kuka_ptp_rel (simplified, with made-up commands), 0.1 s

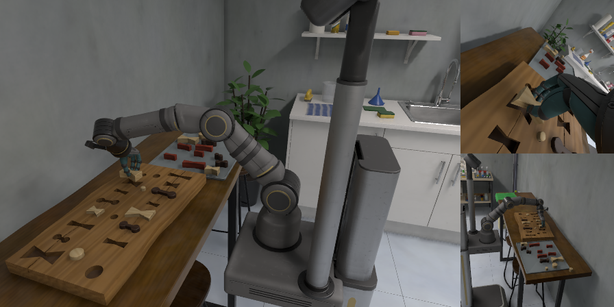R joints 0 37 16 66 -45 89 118, 563 -27 79, 9 -1 -100, -12 -99 0, 11, tips 12 27 104, 20 50 105, 5 51 105. Torso joints 589. Base. Camera 1 746 580, 24 -87 -43, -96 -27 1

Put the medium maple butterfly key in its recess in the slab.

PTP_REL {A1 -0.11, A2 0.51, A3 -0.16, A4 -0.01, A5 -0.14, A6 -0.09, A7 0.39}
GRIP(0.0)
